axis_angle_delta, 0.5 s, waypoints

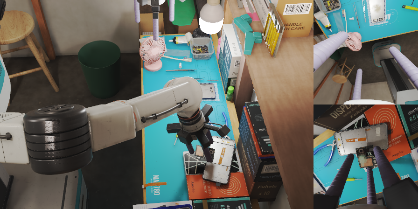R 720 -119 68, 30 -6 -95, 30 -94 15, 58. L 592 267 247, 0 0 -100, 0 -100 0, 116. Camera 566 -740 980, 2 66 -75, 100 -4 -1

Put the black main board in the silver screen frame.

right position: 3.2 -4.8 -1.5; rotation: 0.05 0.42 -0.91 4.1; gripper: 5.2
left position: 0.0 0.0 0.0
